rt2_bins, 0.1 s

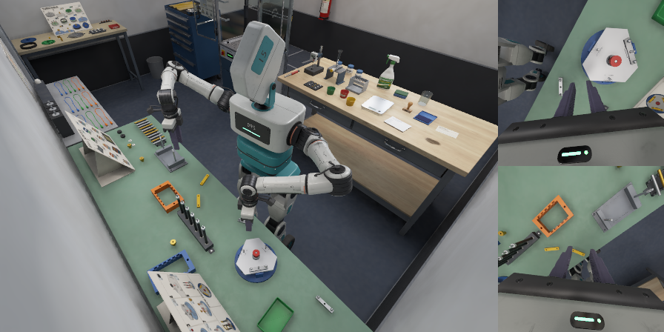R 354 -294 1110, 0 0 -100, -83 -56 0, 43. L 413 212 971, 0 0 -100, 85 52 1, 27. Base. Camera 874 599 1935, -54 -45 -71, -64 76 0

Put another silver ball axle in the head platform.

0 128 128 128 128 128 128 169 117 114 121 128 128 118 200 128 128 128
